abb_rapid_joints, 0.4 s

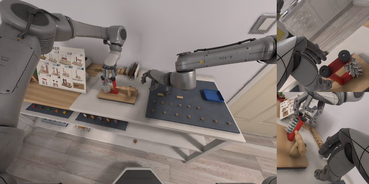R joints 95 64 -94 125 -151 32 -100, 577 -53 134, 31 28 -91, 66 62 42, 40, tips 14 23 134, 26 79 135, 7 79 136, -11 43 71. L joints 105 37 -116 59 -46 107 11, 618 160 163, 0 0 -100, 94 -33 0, 51, tips 13 -17 134, 26 -84 135, 7 -85 135, -11 -43 72. Torso joints 629. Base. Head 0 46. Camera 137 0 528, 70 0 -72, 0 -100 0
T_ROB_R: MoveAbsJ [94.8,64.4,-93.9,124.7,-150.9,32.2,-99.5], vmax, fine, tool0;
T_ROB_R: g_MoveTo 39.7;
T_ROB_R: Set_thumb [14.0,22.8,134.2];
T_ROB_R: Set_index [25.9,78.8,135.4];
T_ROB_R: Set_middle [6.7,78.6,135.8];
T_ROB_R: Set_ring [-10.8,43.1,71.3];
T_ROB_L: MoveAbsJ [104.8,36.9,-115.6,58.8,-45.6,107.5,11.1], vmax, fine, tool0;
T_ROB_L: g_MoveTo 51.3;
T_ROB_L: Set_thumb [13.1,-17.1,134.0];
T_ROB_L: Set_index [25.8,-84.3,135.2];
T_ROB_L: Set_middle [6.5,-84.9,135.2];
T_ROB_L: Set_ring [-10.6,-43.4,71.5];
Set_torso [628.6];
Set_base [0.0,0.0,0.0];
Set_head [0.1,45.7];

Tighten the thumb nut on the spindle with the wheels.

T_ROB_R: g_MoveTo 40.0;
T_ROB_R: Set_thumb [14.1,22.3,134.2];
T_ROB_R: Set_ring [-10.8,43.1,71.4];
T_ROB_L: MoveAbsJ [103.2,39.7,-115.6,57.5,-41.8,107.0,17.8], vmax, fine, tool0;
T_ROB_L: Set_thumb [13.3,-16.8,134.1];
T_ROB_L: Set_index [25.8,-84.6,135.2];
T_ROB_L: Set_middle [6.5,-85.1,135.2];
T_ROB_L: Set_ring [-10.6,-43.4,71.6];
Set_base [0.1,0.2,0.0];
Set_head [0.2,45.6];
